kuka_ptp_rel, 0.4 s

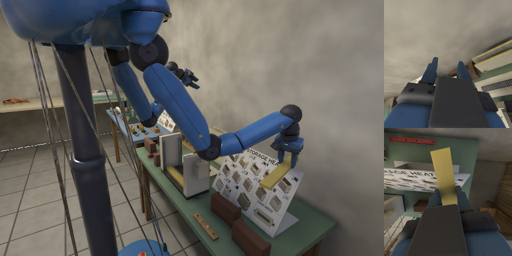R joints 21 25 91 9 -104 -33, 592 -375 303, 25 7 -97, 26 -96 0, 40. L joints 11 17 138 0 -92 -54, 578 318 558, 87 18 -45, -25 -64 -73, 49. Torso joints 783. Base. Camera -134 -814 708, 49 81 -32, 86 -51 0

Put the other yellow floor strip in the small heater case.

R: PTP_REL {A1 0.28, A2 0.43, A3 -1.16, A4 0.16, A5 0.51, A6 -0.29}
R: GRIP(30.0)
L: PTP_REL {A1 -0.81, A2 0.21, A3 -0.39, A4 -0.81, A5 0.08, A6 0.17}
SET_base({forward -34.1, left 35.5, turn_left 0.18})
